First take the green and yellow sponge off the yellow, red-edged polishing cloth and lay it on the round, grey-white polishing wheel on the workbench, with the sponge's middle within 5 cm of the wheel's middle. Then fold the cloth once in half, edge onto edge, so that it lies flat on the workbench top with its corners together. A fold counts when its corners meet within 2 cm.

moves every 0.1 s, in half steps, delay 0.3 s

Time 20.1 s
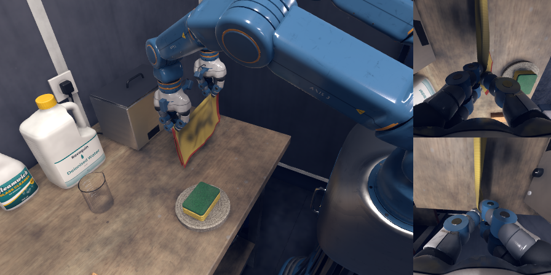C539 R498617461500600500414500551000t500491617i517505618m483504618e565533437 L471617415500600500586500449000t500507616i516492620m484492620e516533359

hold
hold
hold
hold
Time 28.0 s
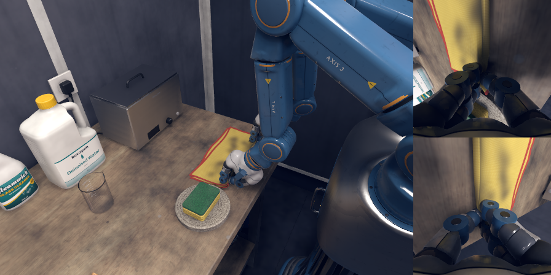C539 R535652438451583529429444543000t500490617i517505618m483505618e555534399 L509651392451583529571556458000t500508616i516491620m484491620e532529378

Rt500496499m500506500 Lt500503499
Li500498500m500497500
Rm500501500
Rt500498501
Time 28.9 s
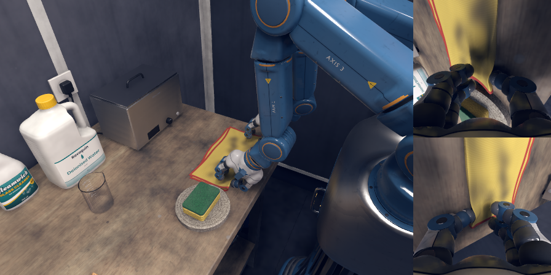C539 R535651438452583529429444543022t500477616i515521618m485522618e555533399 L509651392451583529571556458021t500523616i515479617m485479618e532529377

R516494491t500501500 L516494491
R522494486e500500481 L523496487
R527496482 L528496484e494502494
R527490484499500497500 L527490484499500497500e491492482
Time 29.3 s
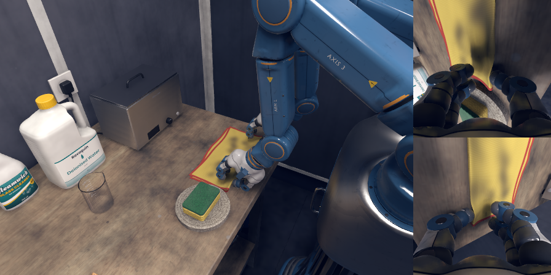C539 R537650437451583529429444543023t500476616i515521618m485522618e555532398 L511650391452583529571556458021t500523616i515479617m485479618e533528377

R523480489496500492500 L520480485496500492500e503470478
R515460499492500487500 L509460486492500487500
R511438512489500482500 L497438484489500482500
R509424522488500479500 L484424484488500479500
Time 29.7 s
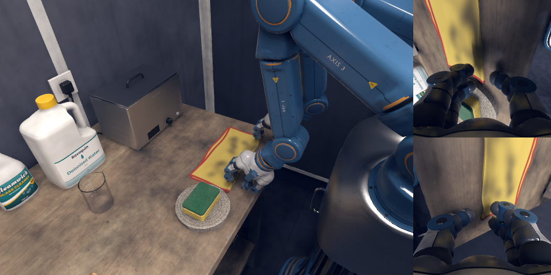C539 R543647434455585527427447544023t500476616i515521618m485522618e557529395 L516647387455585527573552456021t500523616i515479617m485479618e532525374

R503422528487500477500 L476420484486500478500
R498426531487500477500 L473426487486500478500
R498434531488500479500 L473434491488500479500
R497448527489500482500 L479448495490500480500
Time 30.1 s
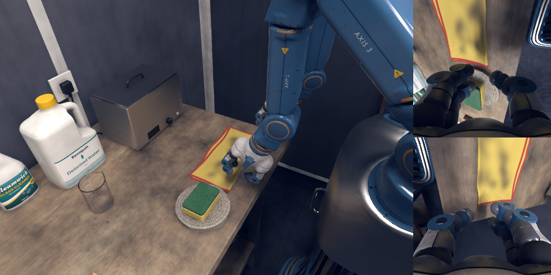C539 R544633438467592519421462548023t500476616i515522618m485522618e573508409 L513632384467592520579539453021t500523616i515479617m485478618e541506361

R496464518491500484500 L487466496491500484500
R497480508493500489500 L491482497493500489500
R499492502497500495500
R500498500 L498498499498500499500
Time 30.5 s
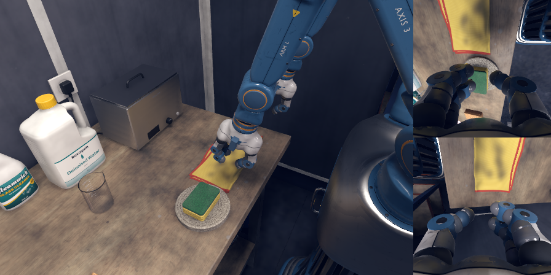C539 R544621443481597511416478550023t500476616i515522618m485522618e589500424 L509621383481597512584523450021t500523616i515479617m485478618e550499358

hold
hold
L502500501
hold
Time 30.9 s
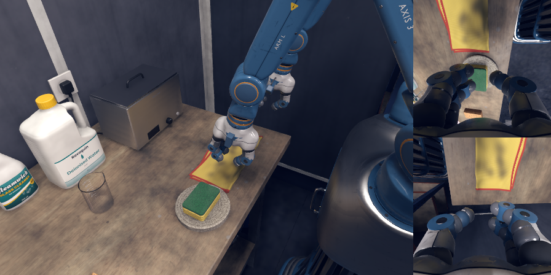C539 R544620443483598510416480550023t500476616i515522618m485522618e590500426 L508620383483598510584520450021t500523616i515479617m485478618e551499359

hold
hold
hold
hold
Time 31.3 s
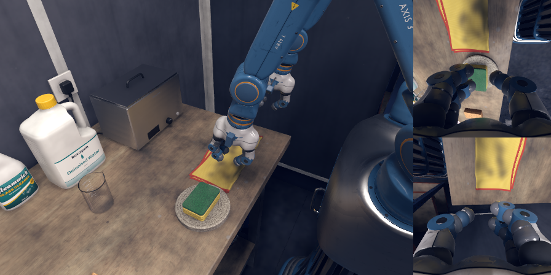C539 R543620444483598510416480550023t500476616i515522618m485522618e590500426 L508620383483598510584520450021t500523616i515479617m485478618e551499359

hold
hold
hold
hold
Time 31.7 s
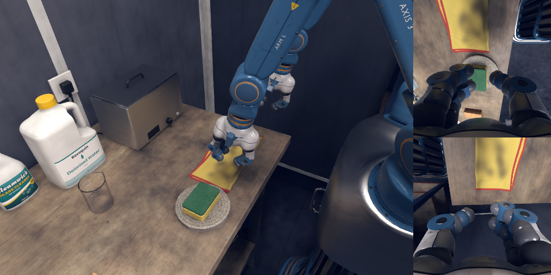C539 R544620444483598510416480550023t500476616i515522618m485522618e590500426 L508620383483598510584520450021t500523616i515479617m485478618e551499359

done
